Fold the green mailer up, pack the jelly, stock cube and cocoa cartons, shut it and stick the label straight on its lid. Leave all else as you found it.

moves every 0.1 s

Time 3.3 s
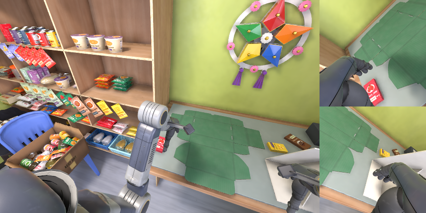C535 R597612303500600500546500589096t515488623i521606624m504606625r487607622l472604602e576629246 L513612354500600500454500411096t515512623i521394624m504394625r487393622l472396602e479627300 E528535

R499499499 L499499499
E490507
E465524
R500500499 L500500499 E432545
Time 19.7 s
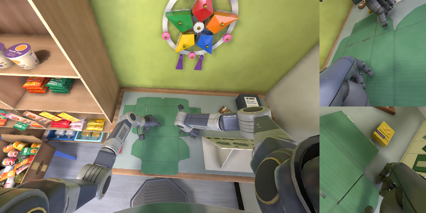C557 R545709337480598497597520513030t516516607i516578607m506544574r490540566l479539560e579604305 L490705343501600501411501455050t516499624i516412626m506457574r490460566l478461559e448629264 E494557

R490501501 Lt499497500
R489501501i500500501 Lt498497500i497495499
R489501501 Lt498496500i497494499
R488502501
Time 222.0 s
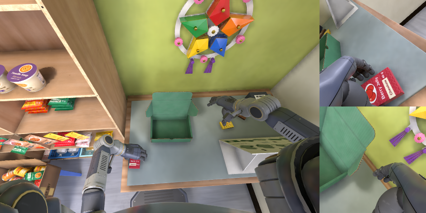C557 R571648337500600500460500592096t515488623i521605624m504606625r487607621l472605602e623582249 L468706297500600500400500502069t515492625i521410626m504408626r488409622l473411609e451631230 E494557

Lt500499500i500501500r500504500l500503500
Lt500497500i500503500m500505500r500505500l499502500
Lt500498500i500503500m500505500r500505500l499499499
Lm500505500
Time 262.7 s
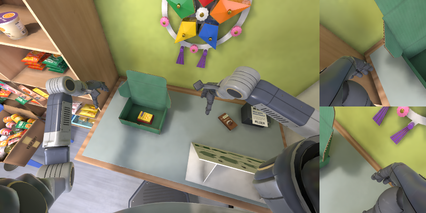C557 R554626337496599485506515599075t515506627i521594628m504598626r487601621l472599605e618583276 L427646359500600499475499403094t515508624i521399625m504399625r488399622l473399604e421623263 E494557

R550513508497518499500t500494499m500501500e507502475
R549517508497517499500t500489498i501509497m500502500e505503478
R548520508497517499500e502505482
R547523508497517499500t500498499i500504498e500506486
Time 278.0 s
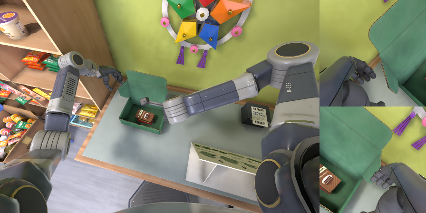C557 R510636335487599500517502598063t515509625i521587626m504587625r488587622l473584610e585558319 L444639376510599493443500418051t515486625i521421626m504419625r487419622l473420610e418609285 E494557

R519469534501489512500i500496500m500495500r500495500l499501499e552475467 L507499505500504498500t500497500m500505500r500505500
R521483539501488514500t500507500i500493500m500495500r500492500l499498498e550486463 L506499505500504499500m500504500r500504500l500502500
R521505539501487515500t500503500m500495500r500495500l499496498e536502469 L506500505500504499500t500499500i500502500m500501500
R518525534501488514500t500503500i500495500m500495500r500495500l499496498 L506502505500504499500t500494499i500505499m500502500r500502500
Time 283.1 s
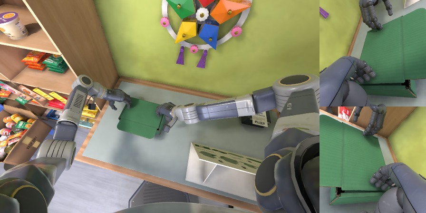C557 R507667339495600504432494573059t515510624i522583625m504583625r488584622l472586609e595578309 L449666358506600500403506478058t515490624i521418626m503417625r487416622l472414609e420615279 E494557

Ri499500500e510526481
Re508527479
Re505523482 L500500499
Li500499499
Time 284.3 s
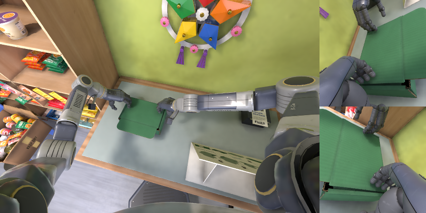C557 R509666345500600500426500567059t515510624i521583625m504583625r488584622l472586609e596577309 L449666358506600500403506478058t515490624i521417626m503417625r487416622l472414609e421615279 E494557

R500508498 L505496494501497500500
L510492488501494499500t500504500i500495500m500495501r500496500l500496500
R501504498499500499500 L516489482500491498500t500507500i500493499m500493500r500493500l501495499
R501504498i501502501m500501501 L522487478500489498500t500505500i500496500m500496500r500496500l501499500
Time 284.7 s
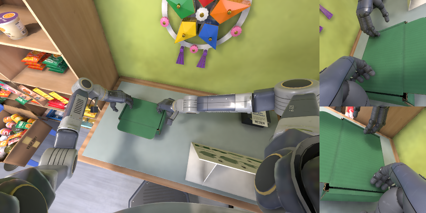C557 R509667345499600501426499567058t515510624i520582625m504583625r488584622l472586609e595579309 L453663353508600502405508470066t515493625i521412626m504412626r487412622l472409609e422620272 E494557

L526487474500487498500t500510500i500491500m500490500r500490500l500493497
L527488472500486497500t500504500i500496500m500496500r500496500l500495498
L526492473500487497500t500510500i500490500m500490500r500490500l500492497
Ri501502500 L523495475500488497500t500505500i500495500m500495500r500495500l499494497
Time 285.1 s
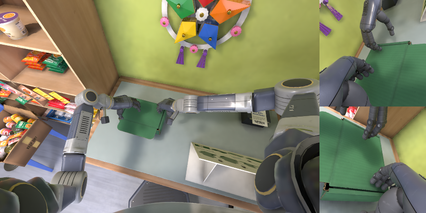C557 R509667345499600501426498567058t515510624i521583626m504584625r488584622l472586609e595579310 L464659342511599504413512452084t515502625i521403626m504404626r487404622l473406607e431629256 E494557

L519498479500489498500t501510498i500492498m500490499r500490500l500493497
L516501483500492498500i500495498l500493497
L509505489501495497500l499493497
Ri501502500 L503510494503497496500m500498500r500498500l499495497
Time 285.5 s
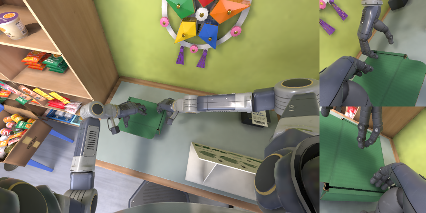C557 R509667346499600501426498567058t515510624i521583625m504583625r488584622l472586609e595579310 L471658335514599506420515441096t515511623i521399626m504395625r487394622l473399604e440632245 E494557

L499515497505499494500
Rm499501501 L497518497506500492500
Ri501503500 L496517497507501490500
L497515499508501488500
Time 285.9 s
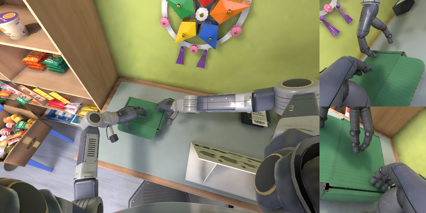C557 R509667346499600501426498567058t515510624i521583625m504583625r488584622l472586609e595579310 L471665334526595515424530442096t515512623i521399626m504394625r487393622l472398603e446632239 E494557

L497511502509500488500
L498507505509500488500
L499505505507500490500
L499503504505500493500
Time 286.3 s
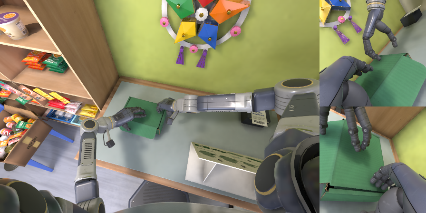C557 R509667346498600501426498567059t515510624i521583625m504583625r488584622l472586609e595579310 L471667337540588526430547447096t516514622i521399626m504394625r487393622l472398603e447632239 E494557

L500502503503500496500t498497501
hold
Lt497495501
L500502500t496495501
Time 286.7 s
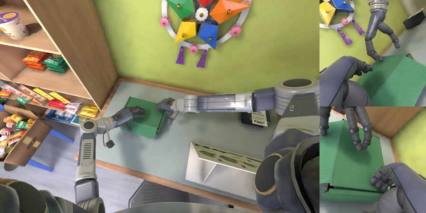C557 R509667346498600501426498567059t515510624i521583625m504583625r488584622l472586609e595579310 L471667337542586528432550447096t517515622i521399626m504394625r487393622l472397603e447632239 E494557

L500501496499501501500t496494501
L499499492498501503500t496494502
Ri502502501 L498498489496500504500t497495501
L497497487493499504500
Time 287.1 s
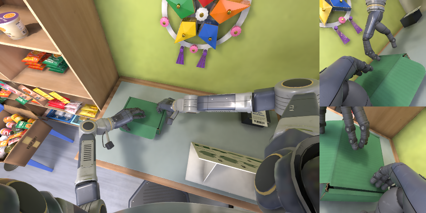C557 R509667346498600501426498567058t515510624i521583625m504583625r488584622l472586609e595579310 L470667334538589525429545445096t513510624i521399626m504394625r487393622l472397603e450632236 E494557

Ri501503501 L495497488490497500500
Rm500502500 L493498492489496496500
Ri501503500 L493499495489496494500t501501499
L493500497490497492500t502503500
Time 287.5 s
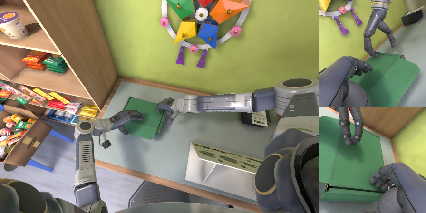C557 R509667346498600501426498567059t515510624i522583626m504584625r488584622l472586609e595578310 L468666330540591512434538435096t513508623i521399626m504394625r487393622l472397603e450632236 E494557

L495500498492499493500t502504500
Ri500502500 L497500499495500495500
L498500499498500497500
hold
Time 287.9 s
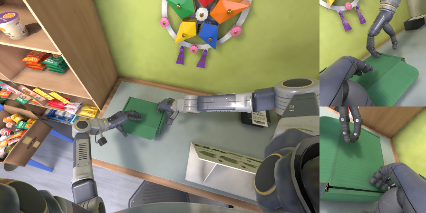C557 R509667346498600501426498567059t515510624i522583626m504584625r488584622l472586609e595578310 L467666329547588506438538431096t515512623i521398626m504394625r487393622l472397603e448632238 E494557

Rm500500501
hold
hold
Ri500503500e500512495
Re504521488
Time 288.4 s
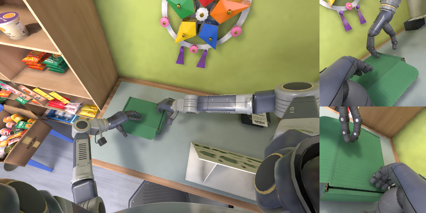C557 R509667346499600501426498567059t515510624i521583625m504584625r488584622l472586609e596580308 L467666329548588505438538431096t515512623i521398626m504394625r487393622l472397603e448632238 E494557

Re503525485
Re502527483
Ri499502500e500524485
hold
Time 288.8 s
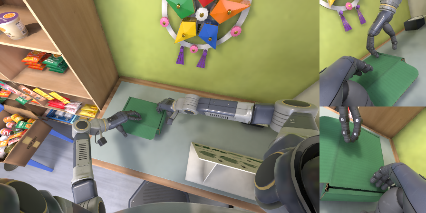C557 R509667346499600501426498567059t515510624i521584625m504584625r488584622l472586609e598591301 L467666329548588505438538431096t515512623i521398626m504394625r487393622l472397603e448632238 E494557

hold
R501497499m501500500 L500495500
R502488501 L500490499
R502480507i500499500 L500487499
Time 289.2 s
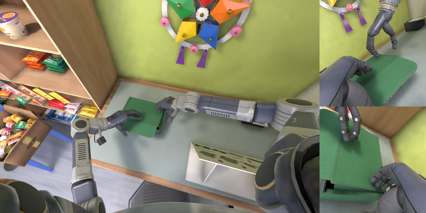C557 R509664346500600500426500567060t515510624i521585625m504584625r488584622l472586609e599590301 L467663328548588505438538431096t515512623i521398626m504394625r487393622l472397603e448632238 E494557

R503478510 L500486498
R501482511500499500500i500498500 L500483498
R498488512500497501500t500498500i500501500m499502500r500503500l500503500 L500480499
R490495517500493504500 L500481499
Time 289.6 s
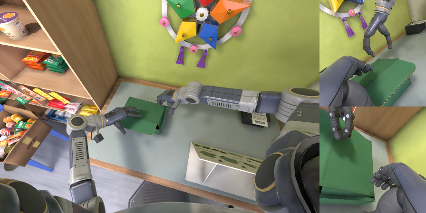C557 R509657352498600500423499564061t515509624i521585625m504585625r488585622l472588609e599583305 L467655328547588506438538431096t515512623i521398625m504394625r487393622l472397603e448632238 E494557

R482500524499489506500t500496500i501504500m500504500r500504500l500504500 L500485499
R478504529500487506500t500494500i500506500m500506500r500506500l500504499 L500491499
R476506532500487507500i500505500l500503499 L500496499
R475509531500487507500t500493500i500506500m500506500r500506500l500504498 L500499499
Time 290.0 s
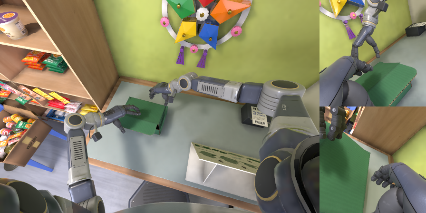C557 R499659365489599497413492548073t515503624i521591626m504591625r488591622l473590609e589583312 L467652328548588505438538431096t515512623i521398625m504394625r487393622l472397603e447632238 E494557

R476512529500486507500t500494500i500505500m500505500r500505500l500507497 L500503498
R478514527500486507500m500504500 L500507498
R482515523500488507500i500502500r500502500 L500513499500499500500
R486515517501491505500m500501500 L500517499
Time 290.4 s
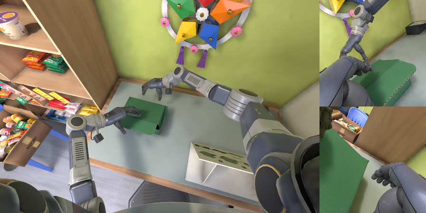C557 R489665377480598493406483531083t515498624i521596626m504595625r488596622l473594607e568595314 L467657328548588506439538431096t515512623i521398625m504394625r487393622l472397603e448632237 E494557

R492516507l499503499 L501518498
R497518497502499500500 L501517498
R499521491503500500500 L501515498
R499522490503500499500 L501513499
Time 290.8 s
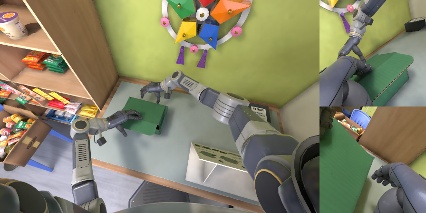C557 R487674376479598495406481528083t515498624i521596626m504596625r488596622l472597606e559599313 L467664328548588506439538431096t515512623i521398625m504394625r487393622l472397603e449632237 E494557

R499519491 L501510500501501500500
R499513493501501499500 L501506502502503500500i500495498
R499506496 L502503503502503500500i500494498
L503501503503504499500r501500499
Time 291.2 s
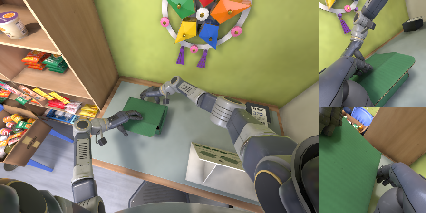C557 R486679374480598496406482528083t515498624i521596626m504596625r488596622l472597606e558602311 L468666329548587507436540434096t515512623i521395624m504393625r487393622l472397603e448632238 E494557

L505498506505507496500i500496499
R501499498 L506494509506509493500i501500500l500499499
L504491509506509492500i500501500
Ri502500500 L503489509505508493500e479497516
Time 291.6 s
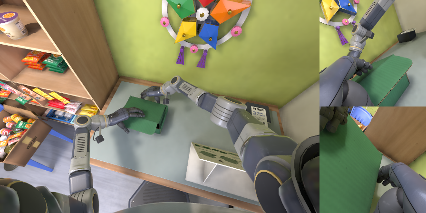C557 R487679374480598497406482529083t515498624i519596625m504596625r488596622l472597606e558602311 L470663333558581507433552446096t518515622i521394624m504394625r488393621l473399604e442632244 E494557

L505489509506507497500t497496501
L506489509507505502500t496495501
Ri504501500 L508490510508503505500t495494501
L508492511509502506500t494494501
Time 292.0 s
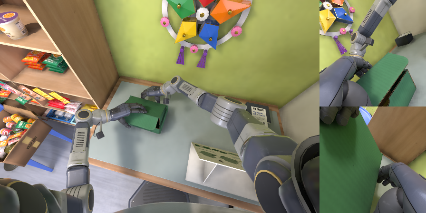C557 R487679375480598497406482530083t515498624i519596625m504596625r488596622l472597606e559602311 L472659337555582512428554456096t518513622i521392623m504394625r488393621l473399604e437631247 E494557

L509496512508501508500t494495502i500501501
Ri505501500 L510500511508501511500t493496501
L511503509508501513500i501507502
L512506506508502515500t492492502i501510504
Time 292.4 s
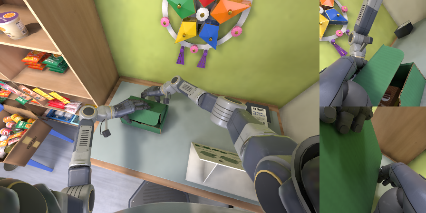C557 R487679375480598497406482530083t515498624i519596625m504596625r488596622l472597606e559602311 L475658342543587523421549462096t518517621i519384620m503390624r488393621l473399604e438631248 E494557

Ri506501500 L512509501508504517500t492490502i502514505m500504501
L510510497507505519500t491489503i503516507
L508508495507504519500t492490502i503516506m501504501
L507509494507502520500t490489502i504518506
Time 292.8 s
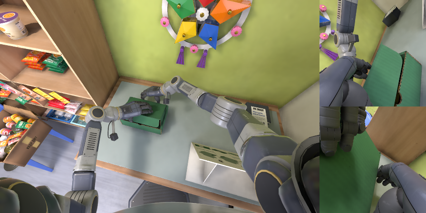C557 R487679374480598496406482530083t515498624i523596626m504596625r488596622l472597606e558602311 L477662341523592532411533469096t515511623i520396625m504395626r488393621l473399604e441631244 E494557

L505507493507500520500t492490502i503513504m501500501
Ri502501500 L502505490506498519500m500498500
Ri501501500 L500505488504495515500t495493500i502505501
L497505488502493511500t497496500i502503500
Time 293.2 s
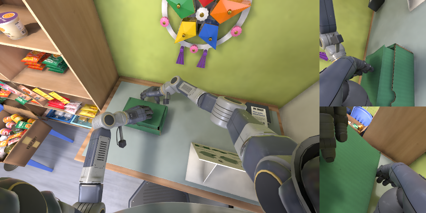C557 R486679374480598496406482529083t515498624i524596626m504596625r488596622l472597606e558602311 L477664337499592540407514465091t510504624i522401626m504394626r488393621l473399604e447632236 E494557

L496506489500494506500t500499500
Ri498499500 L496509490500496502500t504506499
Ri497499500 L496511492500498499500t505508499i500502501
L497511495500499498500t504507499i500503501
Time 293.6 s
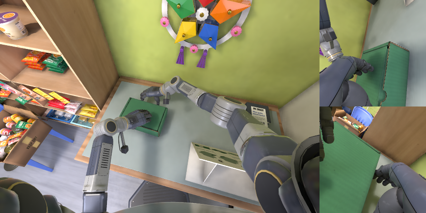C557 R486679374480598496406482528083t515498624i522596625m504596625r488596622l472597606e558602311 L475668334495592539409512460096t513510623i522400626m504394626r488393621l473399604e453631230 E494557

L498507497i500504501
Lt501501500i500506502
Li500507502
Li500506501
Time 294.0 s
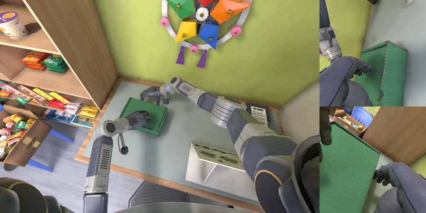C557 R486679374480598496406482528083t515498624i521596625m504596625r488596622l472597606e558602311 L475669334496592540409513460096t515512623i521401626m504394626r488393621l473398604e454631229 E494557

Li500504501
Li500503500
L499501499500500500500
R500498499 Li500503500
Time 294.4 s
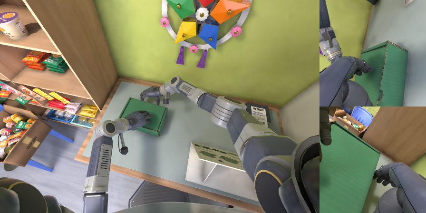C557 R486679374480598496406482528083t515498624i521596625m504596625r488596622l472597606e558602311 L475669334496592540409514460096t515512623i521401626m504394626r488393621l473398604e454631229 E494557

hold
L500500499
Li500504501
Li500505502
R500495501 L499495499498501498500
R502489505 L498488498494502494500i500506501
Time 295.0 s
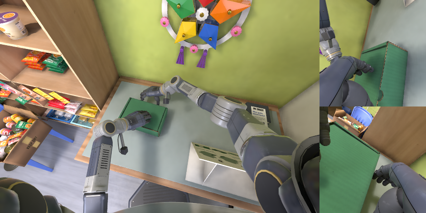C557 R486678374480598496406482528083t515498624i521596625m504596625r488596622l472597606e558602312 L475669333498592539409514460096t515512623i521403627m504394626r488393621l473398604e454631230 E494557

R503480509500500501500 L497477499493502491500i500498499
R502470510499499501500e505485509 L497468499495501490500i500490498
R502469507498500501500e509484509 L497468499497499491500i500489498
R504474502498502500500e513488505 L497473498498497494500i500495499m500501500r499502501l499500500
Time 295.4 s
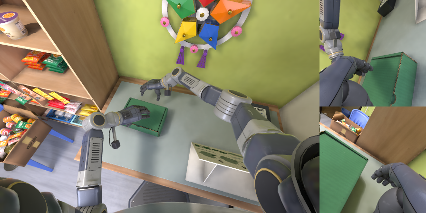C557 R488668378479598495406481529083t515498624i521596625m504596625r488596622l472597606e562596314 L474657333511594531412524460096t515512623i521397625m504393626r488393621l473398603e450632235 E494557

R510479498499508499500e526492499 L493477496498492495500t500498501i500503501r499505501l499501501
R517481494499516497500 L487478493497485493500t500493502i500507502m500502500
R521483492499521497500e544483496 L484483491496482492500t500493501i500504500m500507499r500506500l500504502
R521485491499521498500e537474500 L486489492496483492500i500503500m500511500l500503502
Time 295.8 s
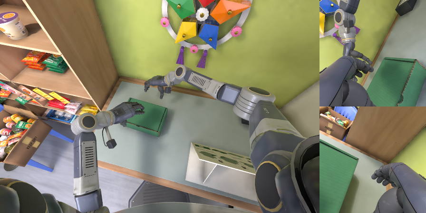C557 R494660377482598498414485548083t515498624i521596625m504596625r488596622l472597606e578591313 L469648330515594530424530443092t515506625i521402626m504397625r487399622l472400605e454631231 E494557

R519486491498519498500 L487493493497485493500t500497500i500502499m500505500r500504500l500503502
R518487492498519497500 L486494494497486494500t500496500i500504500m500505500r500504500l500503501
R519488492498519498500e515460506 L488497495497489495500t500496500r500504500
R519489491497518499500e515475499 L492499496498492496500t500496501i500501500m500502500r500503500
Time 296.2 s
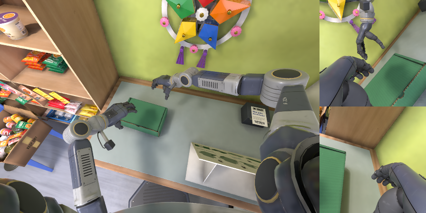C557 R503654374485599501431489571083t515498624i521596625m504596625r488596622l472597606e588574315 L464646328518594529441533427081t515501625i521405626m504405625r487404622l472405607e460630227 E494557

R519490491497517498500e514492494 L495500497499494497500t500499500m500501500r500501500
R519489492497518498500e514501491 L496500497499495498500t500495500i500502500m500502500r500501500
R526487490497523498500e519507485 L497500497499496499500t501486500i500507501m500504500
R536484488496530497500e522509481 Lt500502500i500499500m499500500
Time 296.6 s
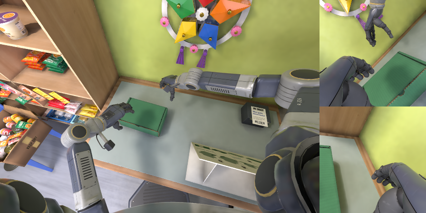C557 R513649370488599500454494589083t515498624i521596625m504596625r488596622l472597606e596573310 L462646327519594528448534422071t515494625i521408626m504408625r487406622l472405607e462629226 E494557

R543481487495535497500e521506481 Lt500506499i500498499m500499500
R545482486494536498500e518503483
R546484485494536499500e515500485
R547486485493535499500e513498487
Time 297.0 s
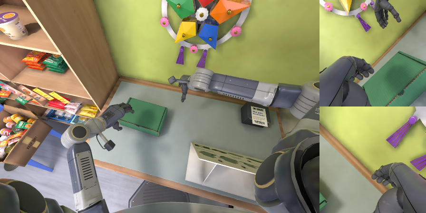C557 R533642365490599499506502600083t515498624i521596625m504596625r488596622l472597606e605575302 L462646327519594528448534422078t515500624i521407625m504407625r487406622l472405607e462629226 E494557

R548488485493535500500e513497487
R548489484493535501500e513499485
R549490483493535501500e513499484
R550491483494536502500e513498483
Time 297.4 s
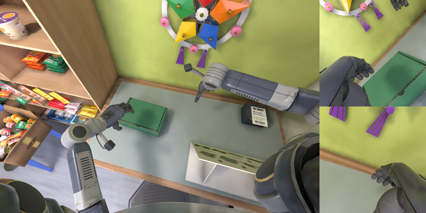C557 R554636358486599496556511582083t515498624i521596625m504596625r488596622l472597606e611574295 L462646327519594528448534422078t515500624i521406625m504407625r487406622l472405607e462629226 E494557

R550492483494536503500
R550493482494535504500e512499480
R549494482495535505500e513495479
R549495483496535505500e512497478
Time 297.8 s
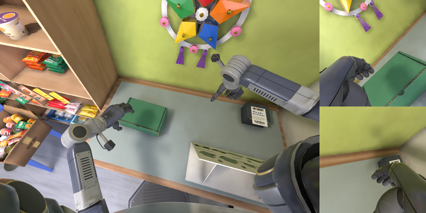C557 R576633351478598498589521540083t515498624i521596625m504596625r488596622l472597606e618574285 L462646327519594528448534422078t515500624i521406625m504407625r487406622l472405607e462629226 E494557

R549496483497535505500e510503476
R548497483497535506500e508506476
R548498482498535506500e507506476
R547499482499535505500e506506477
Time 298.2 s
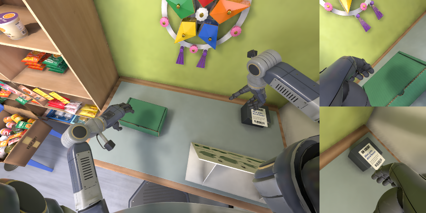C557 R595632345471596507596529494083t515498624i521596625m504596625r488596622l472597606e622576273 L462646327519594528448534422078t515500624i521406625m504407625r487406622l472405607e462629226 E494557

R545500483501535505500e504507478
R543501483502535506500e502509479
R542502483502535506500e501508481
R541503484502535505500e501506484
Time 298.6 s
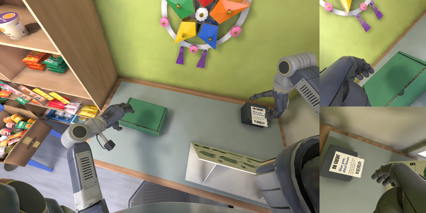C557 R618633338472592527572539442083t515498624i521596625m504596625r488596622l472597606e623579264 L462646328519594528448534422078t515500624i521406625m504407625r487406622l472405607e462629226 E494557

R540504484503535504500
R538505485504535503500
R535505486504534503500
R532505487505532502500e498507490
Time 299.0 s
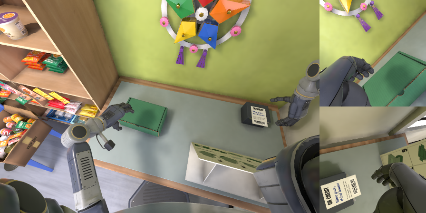C557 R635635333485589543530546416083t515498624i521596625m504596625r488596622l472597606e622583258 L462646328519594528448534422078t515500624i521406625m504407625r487406622l472405607e462629226 E494557

R524505489504526501500e498506492
R516504492503519501500e499504495
R508502496502511500500
R503499498501504500500
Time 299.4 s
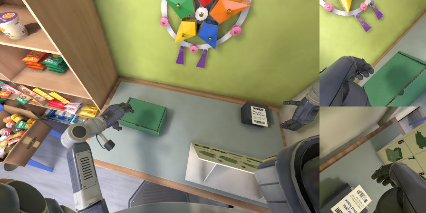C557 R644637330498586550503550414083t515498624i521596625m504596625r488596622l472597606e622585255 L462646328519594528448534422078t515500624i521406625m504407625r487406622l472405607e462629226 E494557

hold
hold
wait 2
R498499499
hold
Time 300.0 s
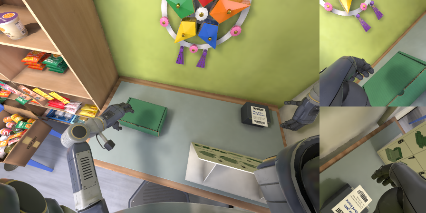C557 R644637330498586550503550414083t515498624i521596625m504596625r488596622l472597606e622585255 L462646328519594528448534422078t515500624i521406625m504407625r487406622l472405607e462629226 E494557

hold
hold
B502506500
B507519500
R496498499 B512532500
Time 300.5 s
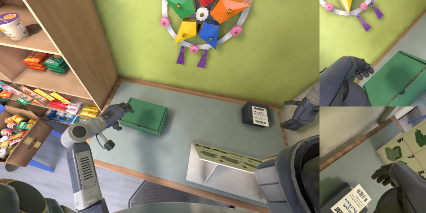C557 R643638330497586551502551414083t515498624i521596625m504596625r488596622l472597606e619585256 L461645328518594528448534422078t515500624i521406625m504407625r487406622l472405607e459629227 E494557

B515540500
B515540501
B511532501
B506517500
